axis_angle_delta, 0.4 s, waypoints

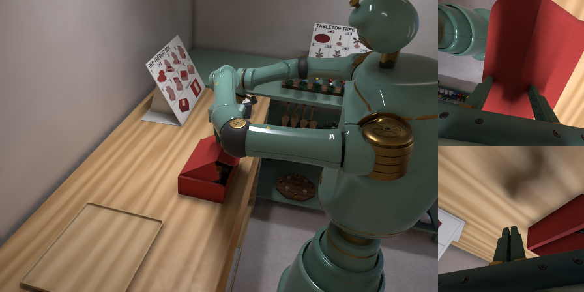R 552 -201 907, 39 9 -92, -75 60 -26, 3. L 469 -21 962, -14 -1 -99, 99 3 -14, 64. Base. Camera 244 927 1597, 22 -80 -56, -95 -30 5

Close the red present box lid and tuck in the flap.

right position: 6.2 2.6 -2.5; rotation: 0.12 0.42 0.90 30.7; gripper: 0.6
left position: 0.0 0.0 -0.1; rotation: -0.10 0.99 -0.05 0.2; gripper: 6.5
base: 0.0 0.0 0.0
